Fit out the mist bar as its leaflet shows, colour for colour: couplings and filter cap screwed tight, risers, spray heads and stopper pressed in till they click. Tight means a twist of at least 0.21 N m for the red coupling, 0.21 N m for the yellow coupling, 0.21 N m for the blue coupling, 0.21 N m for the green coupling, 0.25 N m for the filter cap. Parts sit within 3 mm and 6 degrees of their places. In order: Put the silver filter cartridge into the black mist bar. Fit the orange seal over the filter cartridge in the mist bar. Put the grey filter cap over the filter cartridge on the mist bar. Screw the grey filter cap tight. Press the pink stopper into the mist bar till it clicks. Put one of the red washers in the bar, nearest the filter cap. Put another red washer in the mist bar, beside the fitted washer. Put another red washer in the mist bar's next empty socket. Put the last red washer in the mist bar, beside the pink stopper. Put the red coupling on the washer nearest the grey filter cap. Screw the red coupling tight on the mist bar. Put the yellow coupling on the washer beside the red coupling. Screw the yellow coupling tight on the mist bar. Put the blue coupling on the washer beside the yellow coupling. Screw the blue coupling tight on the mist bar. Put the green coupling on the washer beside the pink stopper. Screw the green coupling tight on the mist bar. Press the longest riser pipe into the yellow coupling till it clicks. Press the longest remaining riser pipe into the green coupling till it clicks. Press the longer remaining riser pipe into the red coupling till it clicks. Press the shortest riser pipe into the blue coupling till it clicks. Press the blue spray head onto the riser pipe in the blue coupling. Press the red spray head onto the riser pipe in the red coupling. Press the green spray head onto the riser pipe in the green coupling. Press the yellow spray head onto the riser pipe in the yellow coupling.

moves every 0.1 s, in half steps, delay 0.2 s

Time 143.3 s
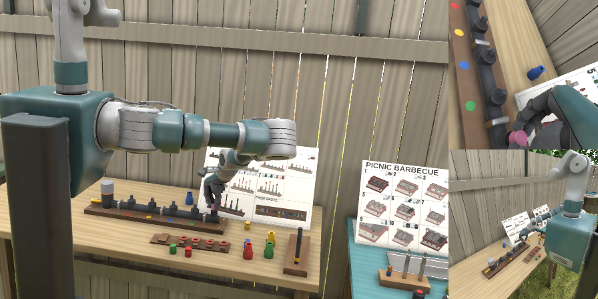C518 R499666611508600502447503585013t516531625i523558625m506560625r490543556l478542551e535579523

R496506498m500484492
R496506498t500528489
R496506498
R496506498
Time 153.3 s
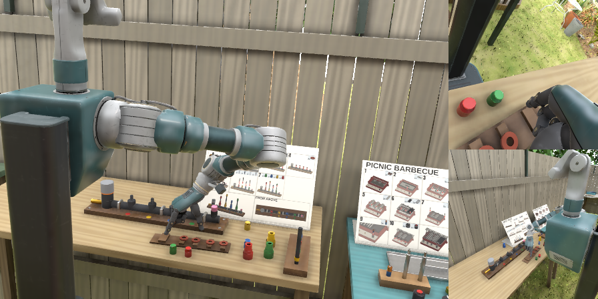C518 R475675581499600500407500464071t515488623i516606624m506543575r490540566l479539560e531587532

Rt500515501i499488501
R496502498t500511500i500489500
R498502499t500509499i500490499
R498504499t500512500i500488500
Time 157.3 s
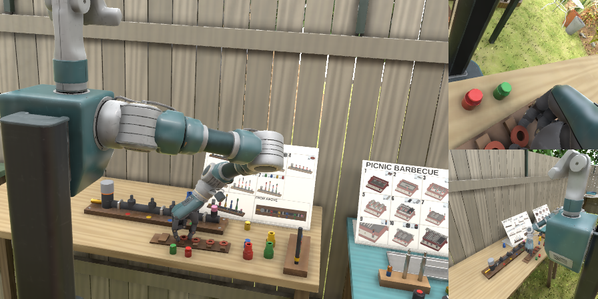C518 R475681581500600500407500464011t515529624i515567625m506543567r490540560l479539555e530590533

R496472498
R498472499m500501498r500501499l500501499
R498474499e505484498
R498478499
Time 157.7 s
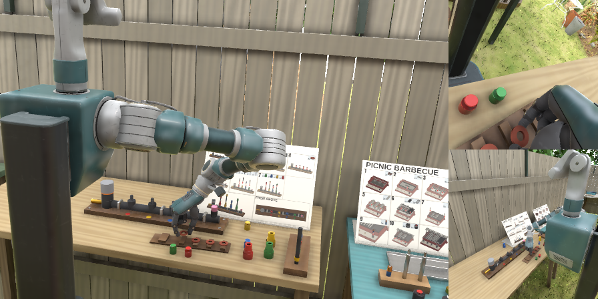C518 R475677581500600501407500464011t515529624i515567625m506543565r490541557l479540552e531588532

R498486499m500501499r499501499l500501499
hold
hold
hold
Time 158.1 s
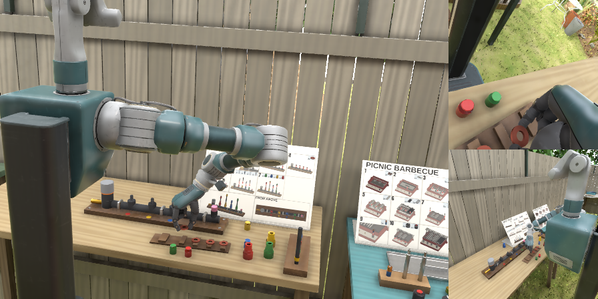C518 R476672581500600500407500464011t515529624i515567625m506545563r490542557l478541552e532586531

R496494500
R492486503
R488474505
R485466508
R482458513
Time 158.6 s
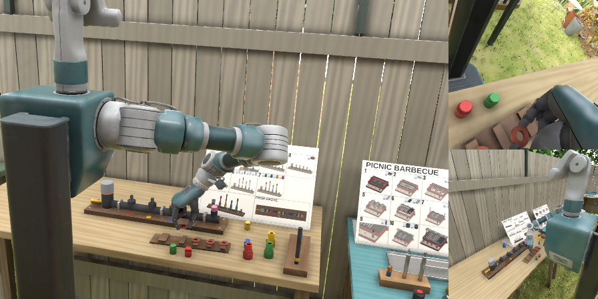C518 R475671581500600500407500464012t515529624i515567625m506545562r490542556l478542551e532585531

R475454519
R462460530500502500500
R452472541498504499500e482494545
R446484549500506500500e475498554
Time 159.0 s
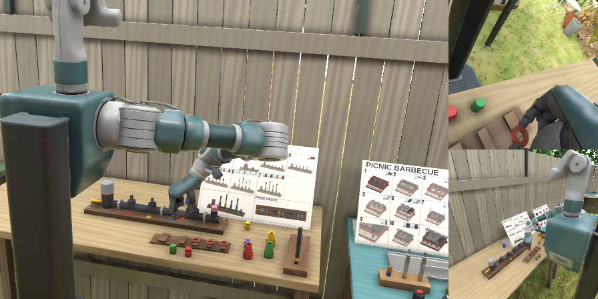C518 R472663584500600501407500464012t515529624i515567625m506545562r490542556l478542551e531583533

R441494551500506500500e469504556
R438498552500506500500e465508556
R437496553500506500500e462510557
R439496554502506501500e461508554
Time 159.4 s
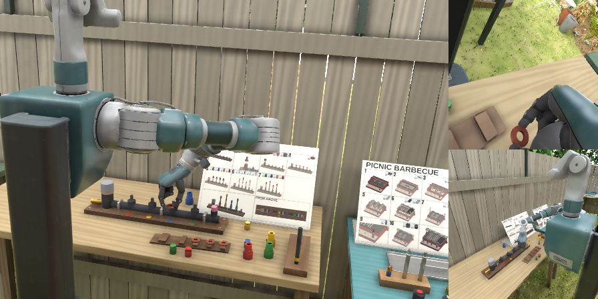C518 R461659594500600500405500467012t515529624i515567625m506545562r490542556l478542551e526582543

R440496553502506501500
R440496553502506501500
R440496553501506498500
R440496553501506498500
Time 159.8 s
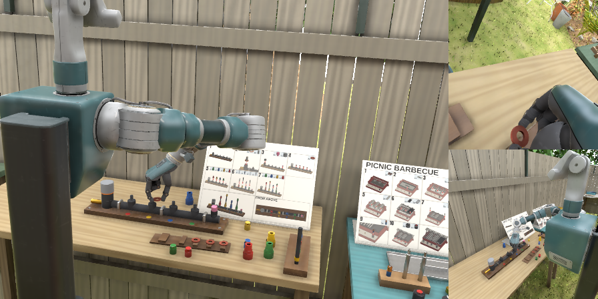C518 R449659605500600500404500472012t515529624i515567625m506545562r490542556l478542551e518584555

R440496553502506501500e447504547
R444498548502506501500
R451498545501506498500
R458504535500504500500
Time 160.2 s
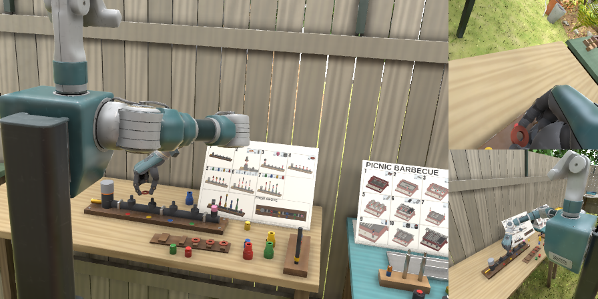C518 R437658617500600500403500476012t515529624i515567625m506545562r490542556l478542551e507586566

R464512527502504501500
R472520520
R477524515
R482524509
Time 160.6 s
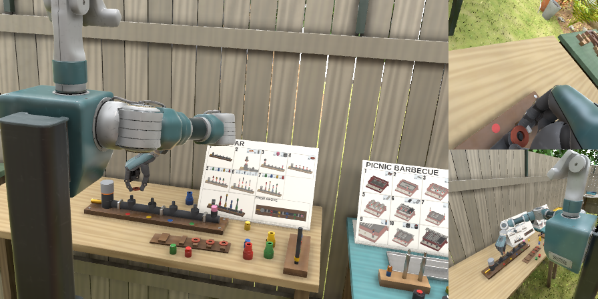C518 R428659625500600500402500479012t515529624i515567625m506545562r490542556l478542551e498588572

R486520506
R489514504
R492510503
hold
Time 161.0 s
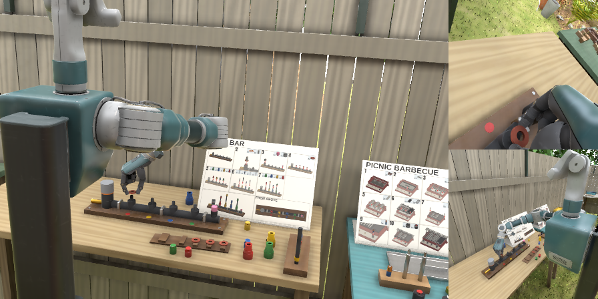C518 R425664628500600500402500479012t515529624i515567625m506545562r490542556l478542551e493591574

hold
hold
R498502499499500506500
R501504498498500513500t502508499e500514496
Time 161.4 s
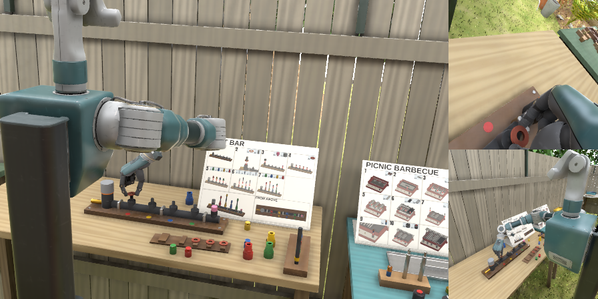C518 R424665628500600500402500479012t515529624i515567625m506545562r490542556l478542551e492592574

R503506499497500510500
R501504498
R496504498499500502500
R496504498
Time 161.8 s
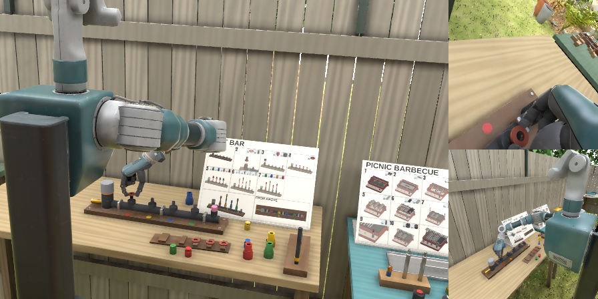C518 R424666628494600499402494479012t516529625i515567625m506545562r490542556l478542551e493593573

R496506498
R496506498
R497508496
R497508496
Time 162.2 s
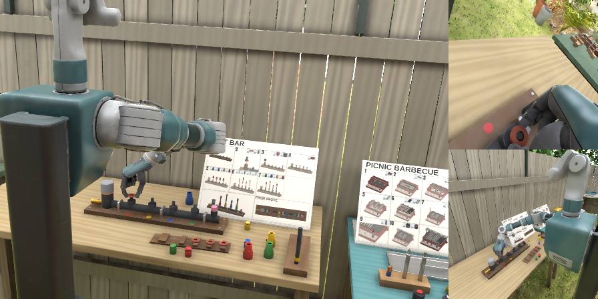C518 R424667628493600499402493480012t516529625i515567625m506545562r490542556l478542551e492595573

R499510497
R498508499
R498508499
R496506498
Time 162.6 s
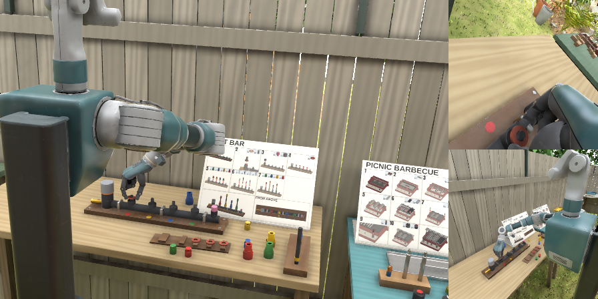C518 R424669628493600499402493479012t516529625i515567625m506545562r490542556l478542551e492596573

R497504496
R497502496
hold
hold
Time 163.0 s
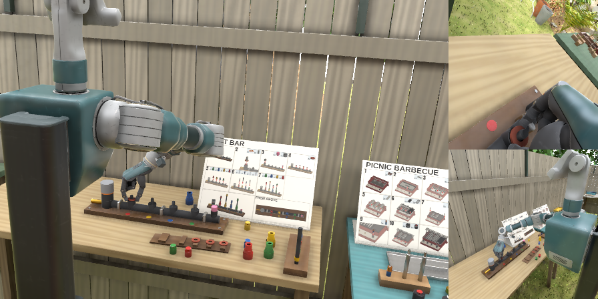C518 R424670628493600499402493479011t516529625i515566625m506545562r490542556l478542551e491597573

R496502498t500506498i500494498
Rt500502500i500498500
Rt500499500i500501500
Rt500499500i500502500
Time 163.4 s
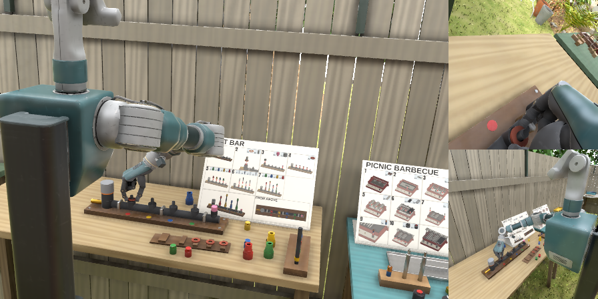C518 R424671628493600499402493480011t516529625i515566625m506545562r490542556l478542551e491597573

Rt500498500i500502500
Rt500498500i500503500
Rt500497500i500503500
Ri500502500
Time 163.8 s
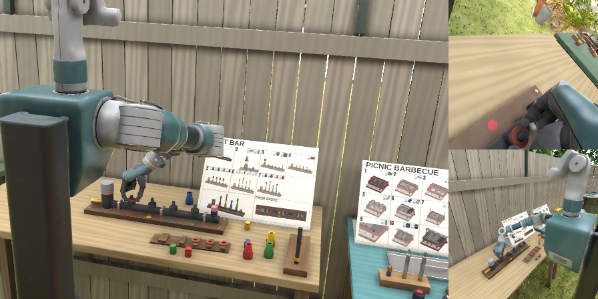C518 R424671628493600499402493479015t516527625i515568625m506545562r490542556l478542551e491597573

Rt500497500i500499500m500499502r500499501l500499501
Rm500499506r500497503l500500503
Rt500499499i500499500r500498506l500499504
Rm500500506l501497504
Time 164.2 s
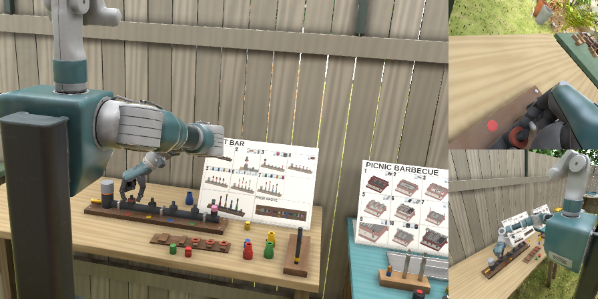C518 R424671628493600499402493479019t515524625i515570625m506545563r490542556l478542551e491597573

Rm500501504l501498505
Rt500501500m500501503r500500502
Rm500500502r500500502
R499498497m500500502l500500502
